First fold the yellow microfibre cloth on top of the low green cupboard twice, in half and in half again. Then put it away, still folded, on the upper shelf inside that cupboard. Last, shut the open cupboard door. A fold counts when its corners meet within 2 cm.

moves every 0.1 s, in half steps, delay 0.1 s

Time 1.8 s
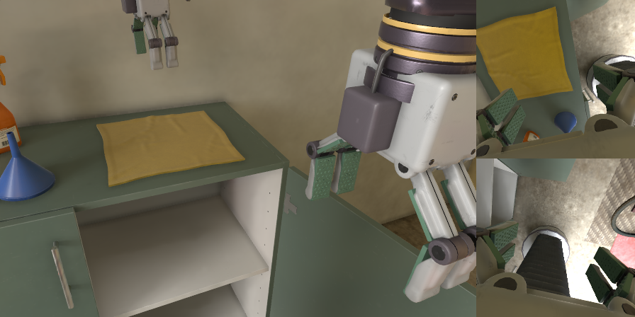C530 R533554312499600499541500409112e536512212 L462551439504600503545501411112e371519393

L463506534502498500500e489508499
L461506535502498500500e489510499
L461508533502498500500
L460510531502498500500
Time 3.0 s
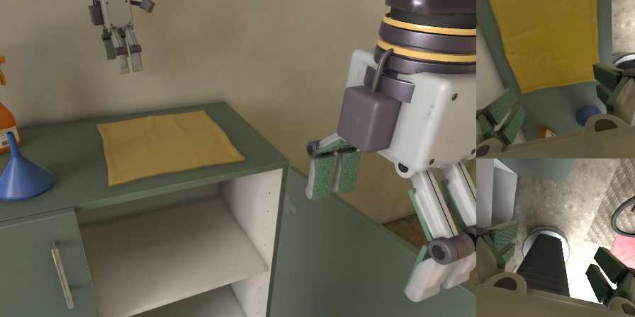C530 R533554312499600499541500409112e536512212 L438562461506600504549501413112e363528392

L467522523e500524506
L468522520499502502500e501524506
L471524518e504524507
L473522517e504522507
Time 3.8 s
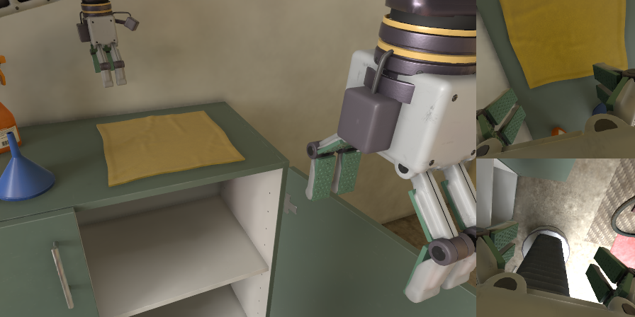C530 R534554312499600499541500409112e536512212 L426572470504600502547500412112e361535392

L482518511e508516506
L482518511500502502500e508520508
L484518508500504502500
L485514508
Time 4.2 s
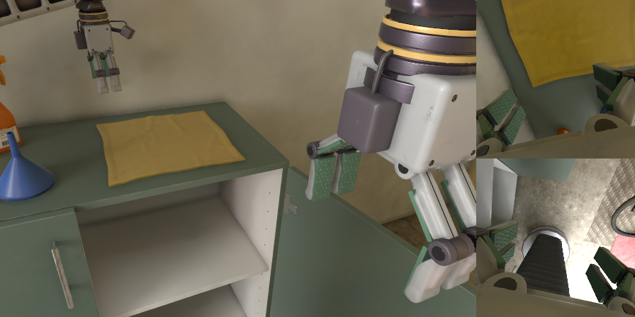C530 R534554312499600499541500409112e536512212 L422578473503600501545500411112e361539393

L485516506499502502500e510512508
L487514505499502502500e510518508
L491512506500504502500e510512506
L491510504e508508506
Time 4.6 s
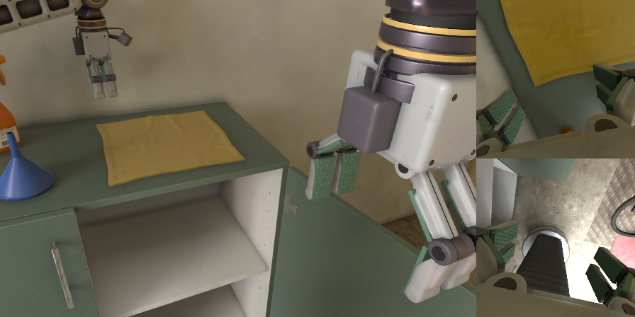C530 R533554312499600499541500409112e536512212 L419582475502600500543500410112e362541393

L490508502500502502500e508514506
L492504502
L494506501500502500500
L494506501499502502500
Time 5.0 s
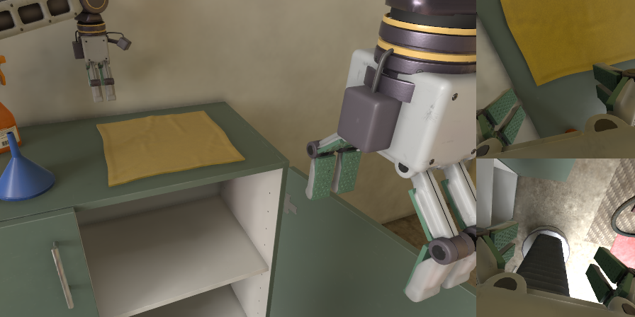C530 R533554312499600499541500409112e536512212 L418584477501600501541500409112e362542393

L496502501
L496500499
L496498499
hold
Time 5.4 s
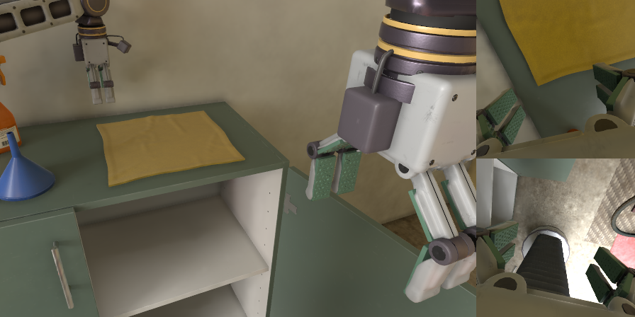C530 R534554312499600499541500409112e536512212 L417586478500600500541500409112e363542394

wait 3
L499496496
L499494494
hold
hold
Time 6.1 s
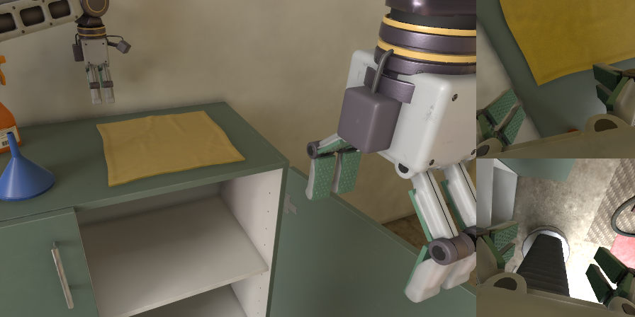C530 R534554312499600499541500409112e536512212 L417586478500600500541500409112e362542394

L499494496
hold
L497496497500502500460
L495500503500502500460
L492506508500500500460
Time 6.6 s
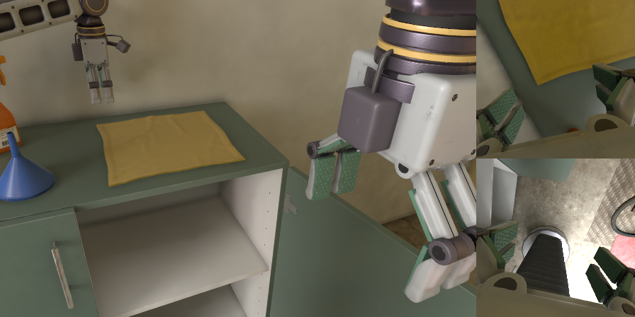C530 R534554312499600499541500409112e536512212 L417586478500600500540500408108e362542394

L491512515502500500460
L490518519502500500460
L486528524500500500478
L485538529500500500500
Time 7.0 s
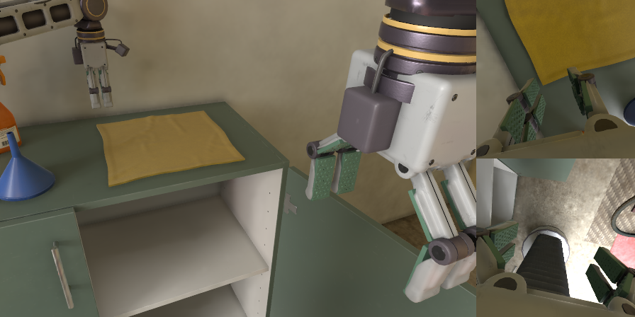C530 R533554312499600499541500409112e536512212 L414591482500600500540500408040e365543395

L483542531
L485544529
L486544520
L490542511
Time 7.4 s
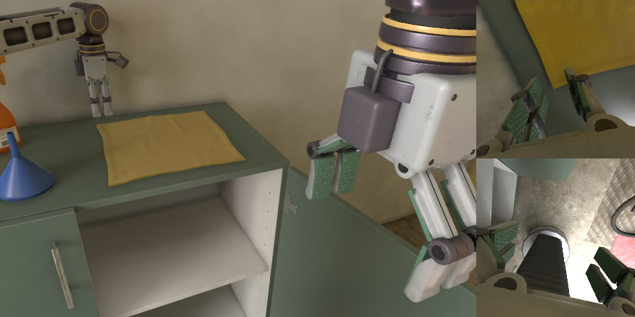C530 R534554312499600499541500409112e536512212 L411600489500600499540499408040e368545397

L495530503
L498518500502500500500
L498506499
hold
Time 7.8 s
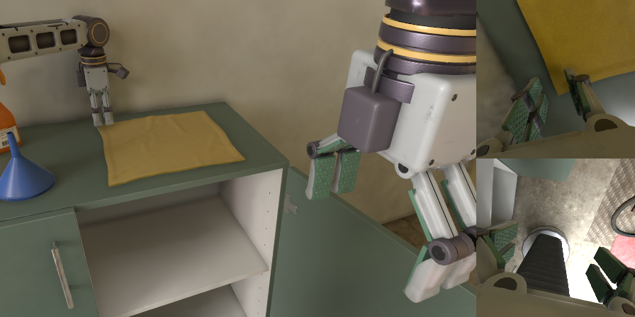C530 R533554312499600499541500409112e536512211 L411607490500600500540500408040e370545397

hold
hold
L501498496
L503504495
L501508496
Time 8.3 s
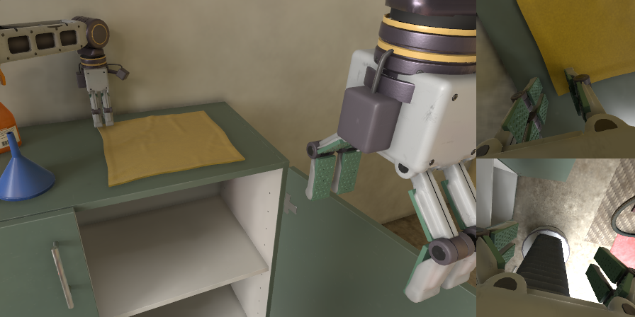C530 R534554312499600499541500409112e536512212 L411607490500600500540500408040e370545397

L501506496
L499502496
L499502496
hold
hold
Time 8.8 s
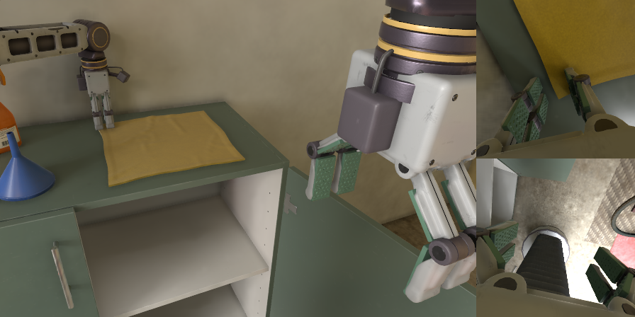C530 R533554311499600499541500409112e536512212 L411609490501600500540500408040e370546397

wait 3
L499502496
L499502496500500502491
L499502496
L501502496500500500482
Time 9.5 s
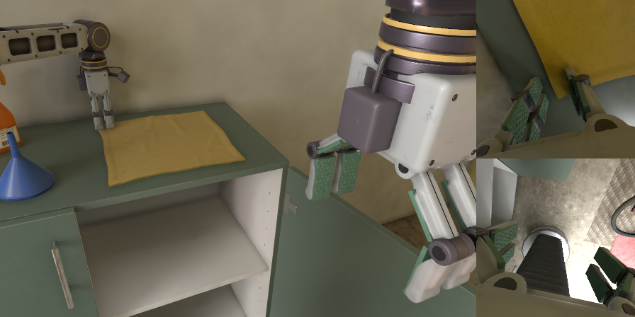C530 R534554311499600499541500409112e536512212 L411609489500600500540500408032e370546397

L499502496502500500500
L499502496502500501490
R498496499 L499502494
L499502494500500500493
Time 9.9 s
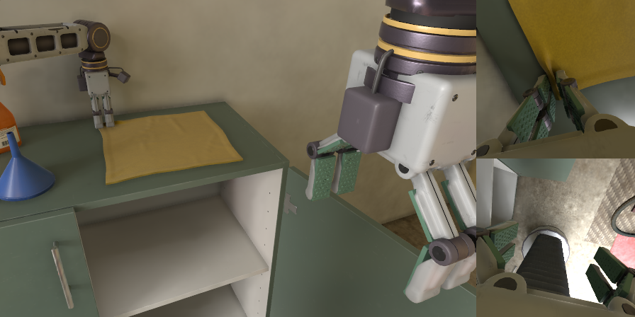C530 R533554312499600499541500409112e536512212 L412609489500600500540500408012e369545397

L499502494
L499500494
L500500494
L500502494
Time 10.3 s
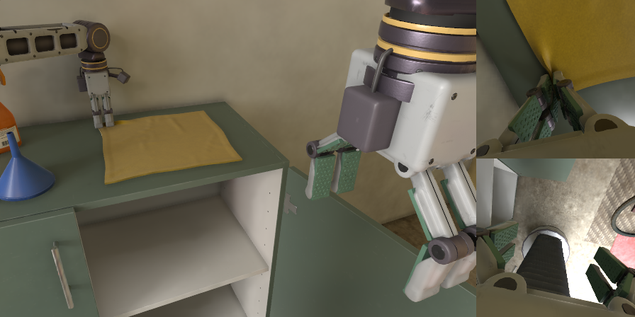C530 R533554312499600499541500409112e536512212 L412609488501600500540500408006e369545397

hold
hold
L502488491
L504476484
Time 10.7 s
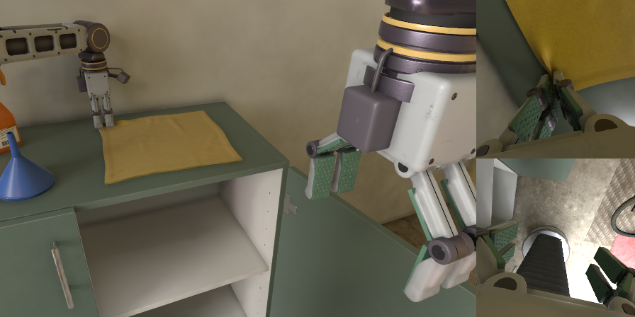C530 R533554312499600499541500409112e536512212 L412609488501600500540500408006e368545397

L508452475
L511430468
L513418460
L515416453
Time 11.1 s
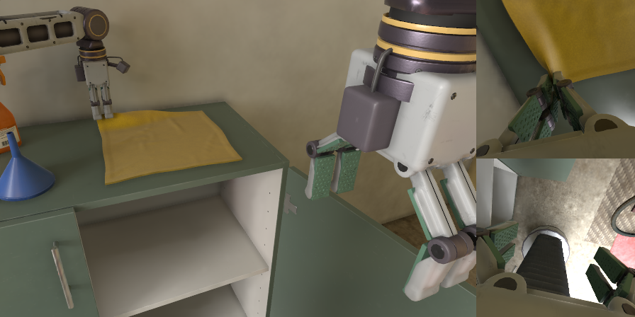C530 R533554312499600499541500409112e536512212 L414598483500600500540500408006e364543395

L521422445
L525430436
L527442427
L529450420498500500500
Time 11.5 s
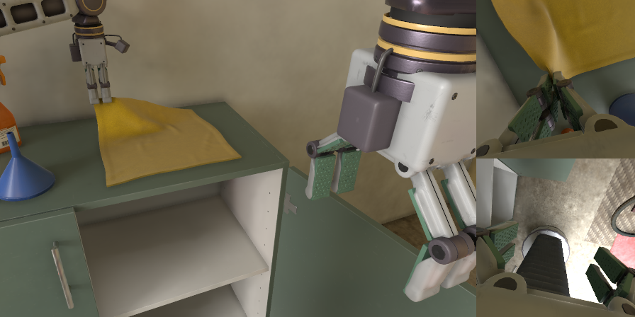C530 R533554312499600499541500409112e536512212 L419583471500600501540501408006e358540391

L532466414
L533482409e480500486
L534498407498498500500
L533510411
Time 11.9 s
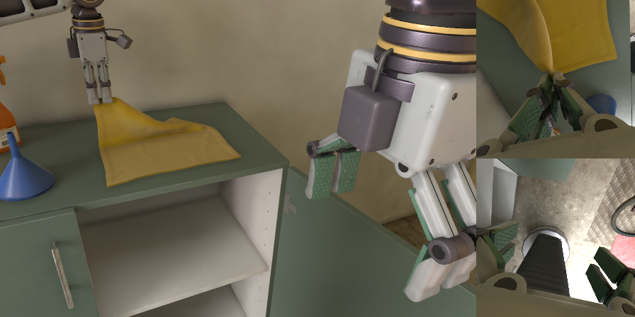C530 R533554312499600499541500409112e536512212 L427578450499600501541502409006e351538386

L531522412
L532530414
L528536416
L526540423
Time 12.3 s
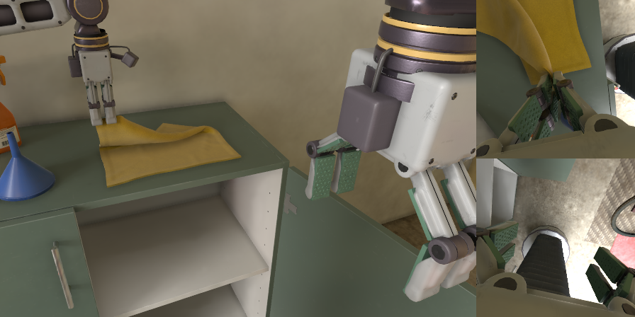C530 R533554312499600499541500409112e536512212 L433583435499600501541502409006e347537383

L522540433e495506497
L521534443498498499500
L513522462
L506512476
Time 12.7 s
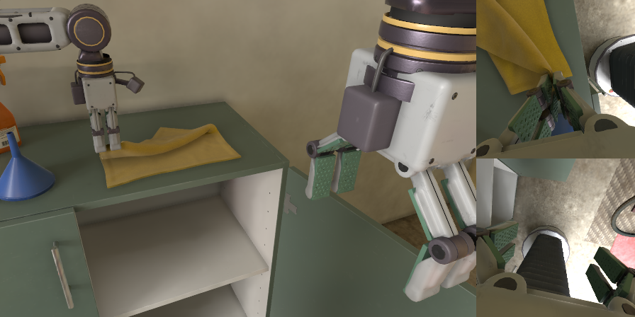C530 R533554312499600499541500409112e536512212 L438592422499600501542501409006e346537381

L501504487
hold
L500496498
hold
hold
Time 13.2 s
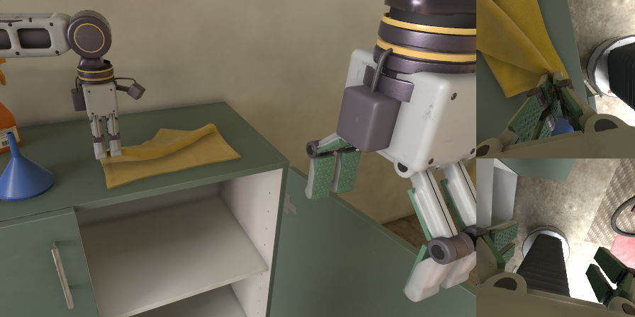C530 R533554312499600499541500409112e536512212 L438593420499600500542500409006e345537381

hold
L497506497
L494516493500498500500
L492524492500496500500
L492528492500496500500
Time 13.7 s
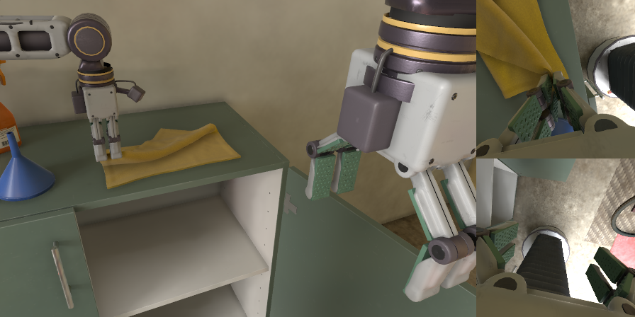C530 R533554312499600499541500409112e536512212 L438596420499600500542500409006e345536380

L492530492500496498500
L492530492500496498500
L492522494502496500500
L495514495502498500534
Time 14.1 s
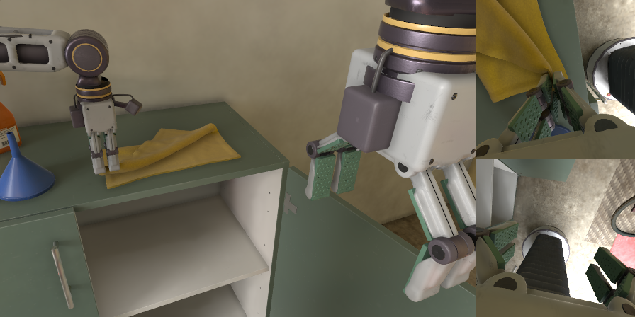C530 R533554312499600499541500409112e536512212 L436603419500600500545500411006e344536379

L497504497
hold
hold
hold
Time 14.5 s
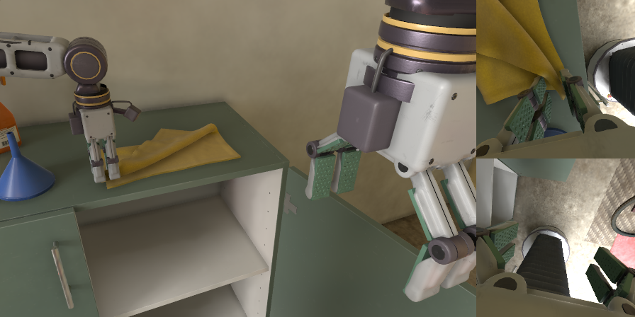C530 R533554312499600499541500409112e536512212 L436605418500600500546500411036e343535379

hold
hold
L500486502500496500500
L502470510500494500500
L505450521500488500500
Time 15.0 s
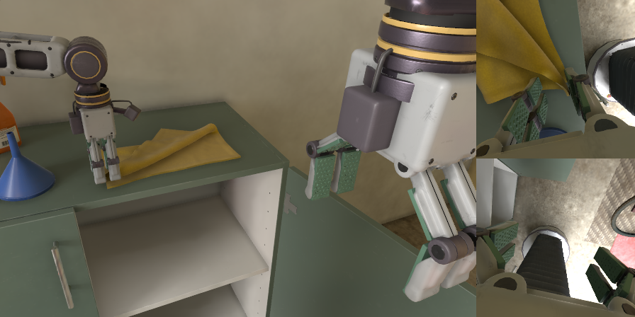C530 R533554312499600499541500409112e536512212 L436604419500600500547500412040e343535379

L511438536500482502500
L517450558500474502500
L522472573500466500500e545518540
R500498498 L525488584500462500500e554522544
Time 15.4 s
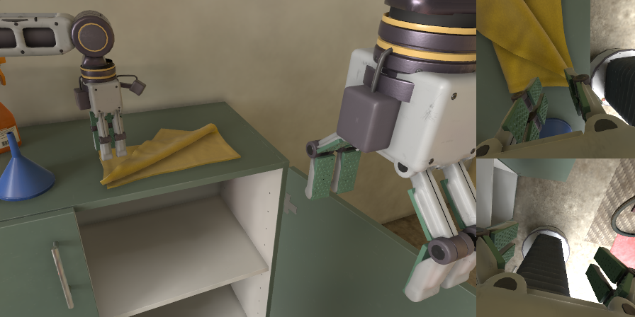C530 R533554312499600499541500409112e536512212 L438593427500600500558500418040e348536383

L525496584502462501500e558520543
L525498584502462501500e560520541
L525496584502462500500e564520540
L525496584502462500500e567524537
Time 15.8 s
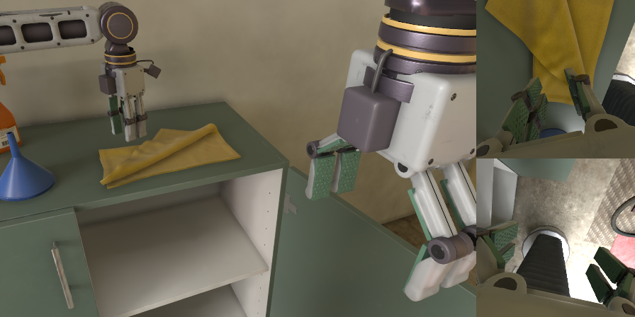C530 R533554312499600499541500409112e536512212 L444592448500600499581499441040e362542393

L524496587504460501500
L523498585504462501500
L525498584504462501500
L524508579502466501500
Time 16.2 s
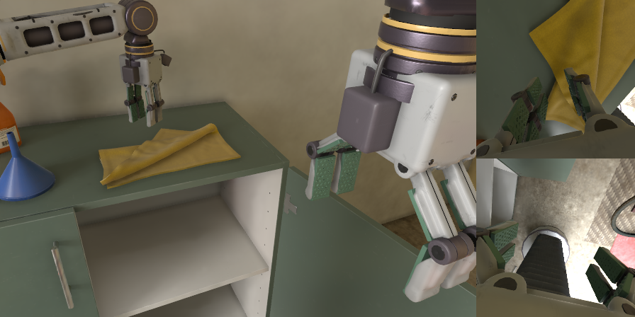C530 R533554312499600499541500409112e536512212 L450592467500600499594499466040e378547400

L522518569502474501500
L515534552504484501500
L509544535
L503538520
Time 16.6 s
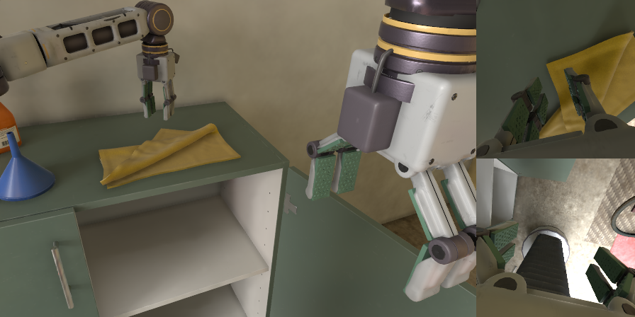C530 R534554312499600499541500409112e536512212 L454598480500600499598500483040e391551403

L502522510
L500508502
L498500500502500500500
L498496499
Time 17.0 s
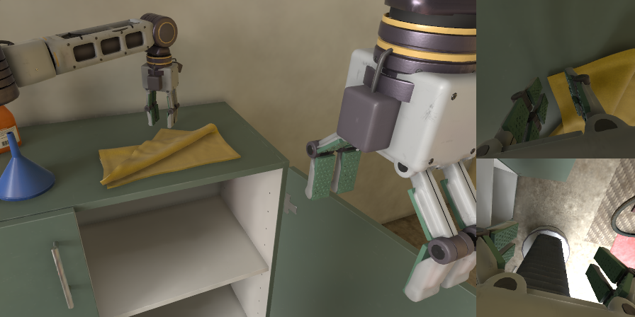C530 R533554312499600499541500409112e536512212 L455604483500600500598500482040e392552403

hold
hold
L497500497
L493506496
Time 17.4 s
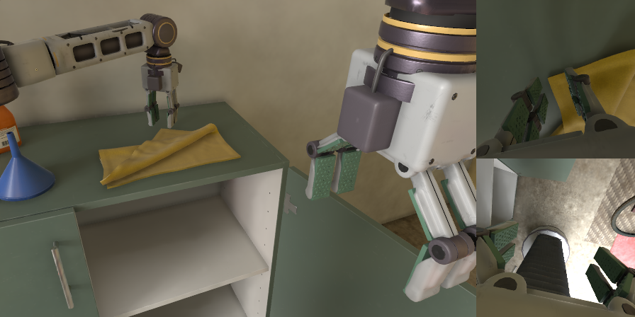C530 R533554312499600499541500409112e536512212 L455604483500600500598500483040e392552403

L491512496
L489514497
L491512496
L495508495
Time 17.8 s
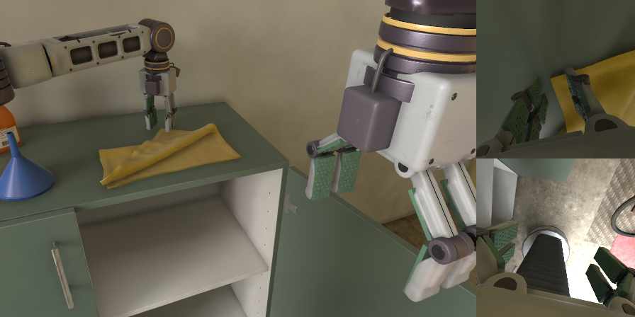C530 R533554312499600499541500409112e536512212 L453607483500600500598500483040e391553403

hold
hold
hold
L498496499
L497500497
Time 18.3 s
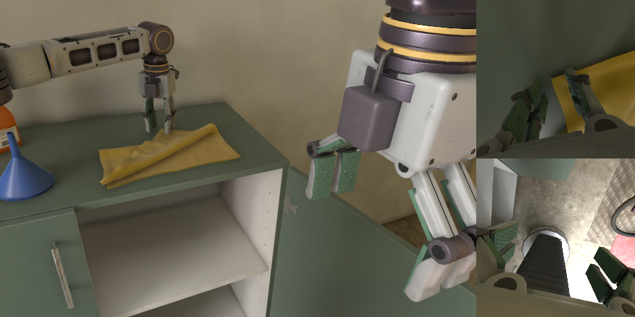C530 R533554312499600499541500409112e536512212 L453608483500600500598500483040e390553403

L499504496
L499504496
L500502498
L500502498
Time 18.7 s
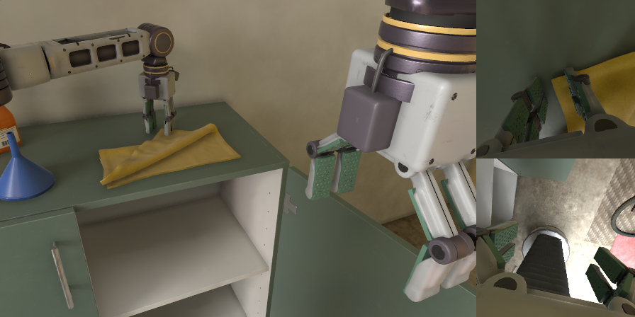C530 R533554312499600499541500409112e536512212 L452609483500600500598500483040e390553403

L499502496500500500491
L501502496
L501502498500500500482
L501502498
L501502496500500502490
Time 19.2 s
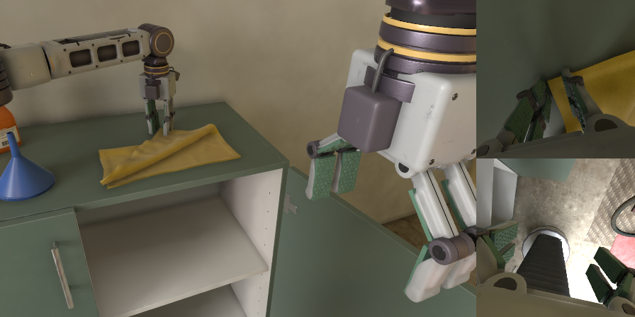C530 R534554312499600499541500409112e536512212 L453609483501600500598499483021e390553403

L501502496
L501502496500500502493
L501502498
L501502498
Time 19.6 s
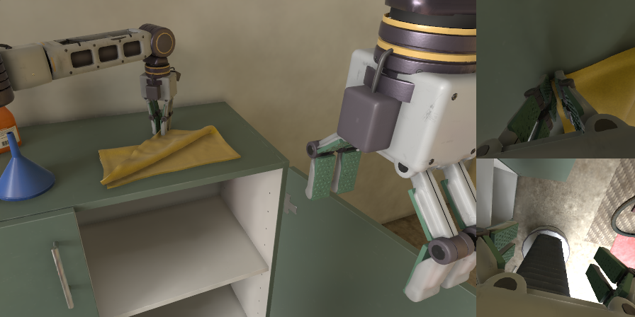C530 R533554312499600499541500409112e536512212 L454609482500600500598500483005e391553403

hold
L501502496
hold
hold
L505486495500502500500
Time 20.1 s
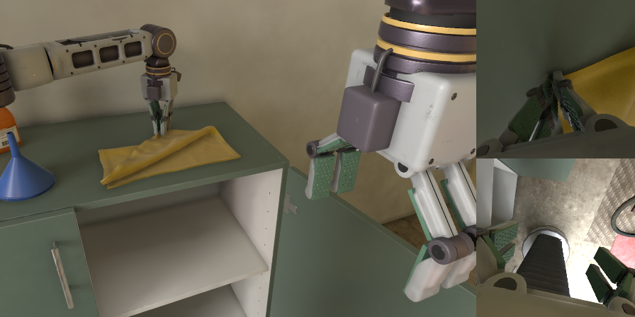C530 R533554312499600499541500409112e536512212 L454609482500600500598500483005e391553403

L510472491500506500500
L519448487500510500500
L529426482500516500500
L543416475502522500500
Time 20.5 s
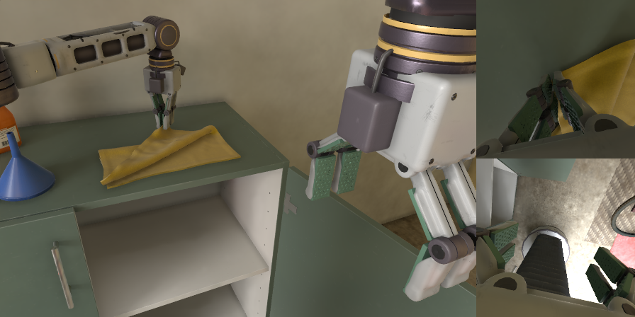C530 R534554312499600499541500409112e536512212 L457602481500600500597500477005e392553403

L554424470500528500500
L563442465500534500500
L567462462500538500500
L569474462500538500500
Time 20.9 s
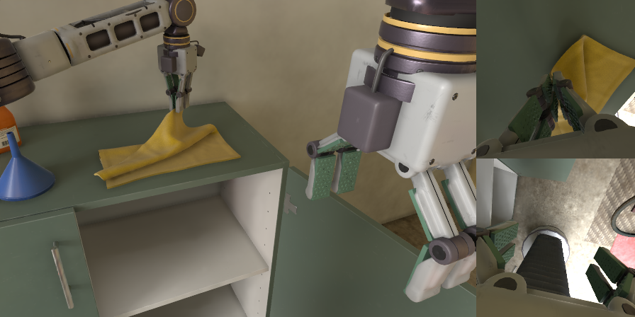C530 R534554312499600499541500409112e536512212 L471588474500600500588500453005e401551404

L571480462500538500500
L569490462500538500500
L570502460500538500500
L570518460500538500500e546504495
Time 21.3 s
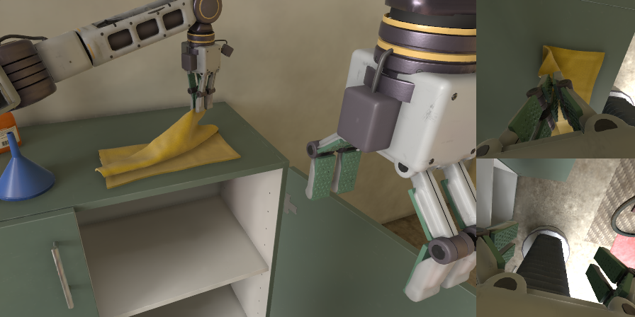C530 R533554312499600499541500409112e536512212 L485586467500600500574500432005e408552404

L569530462502538500500
L562534466502534500500
L554534470500530500500
L536524479500520500500
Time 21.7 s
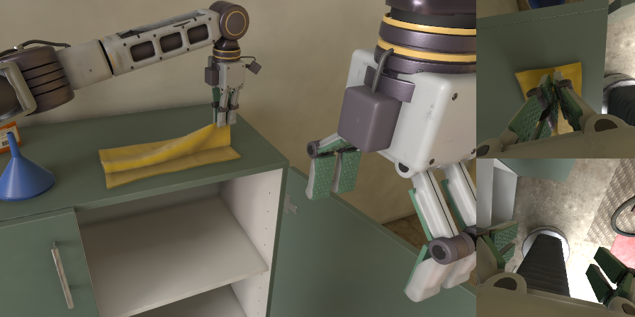C530 R534554312499600499541500409112e536512212 L499593460500600500553501415005e416553403

L521514484500512500500
L506502492500506498500
L501498496
hold
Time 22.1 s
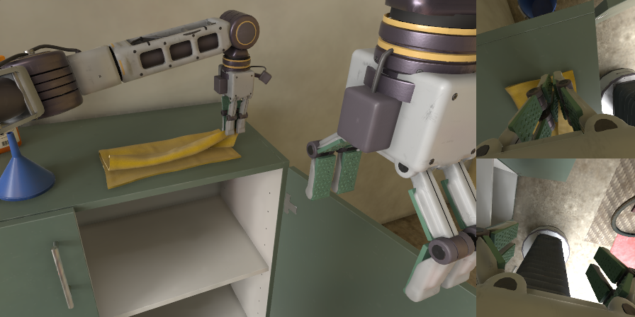C530 R533554312499600499541500409112e536512212 L503597458500600500546500411005e420555403

hold
hold
L499496496505500503500
L500498494509500504500
L500502492517500508500
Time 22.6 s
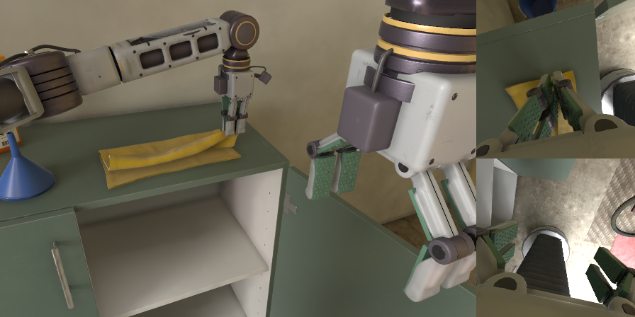C530 R533554312499600499541500409112e536512212 L503597458499600501546501411005e420555403

L501504489524500513500
L503506489528500514500
L503506489531500515500
L501506489531500517500
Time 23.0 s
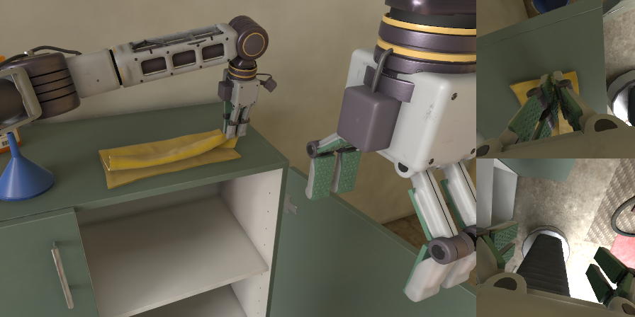C530 R533554312499600499541500409112e536512212 L504599456490598520545522414005e419556403

L503506487531500515500
L503506487531500515500
L503506489531500515500
L503506489531500517500
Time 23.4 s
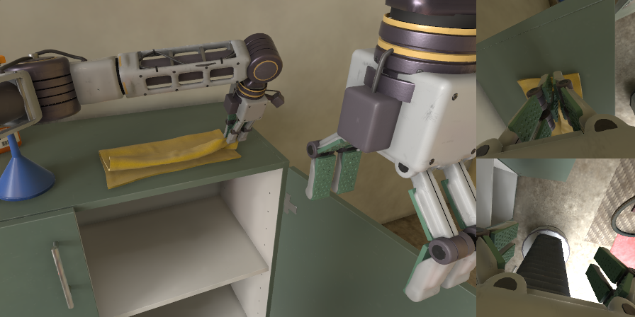C530 R533554312499600499541500409112e536512212 L505601454479589541541546422005e421557402

L503506487531500517500e523502494
L503506487526500514500
L502502491523500511500
L502500493517500508500
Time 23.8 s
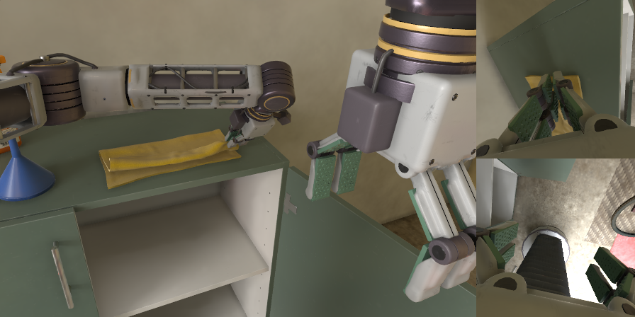C530 R534554312499600499541500409112e536512212 L506603453469575558535566433005e424558401

L500498494510500506500
hold
hold
hold
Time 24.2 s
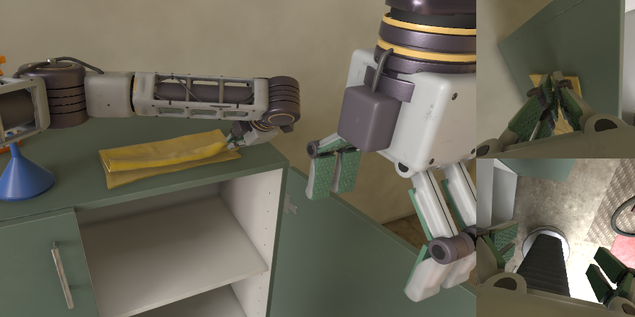C530 R534554312499600499541500409112e536512212 L506603452467570563533571438005e425558401

hold
hold
L500496498500500500525
hold
hold
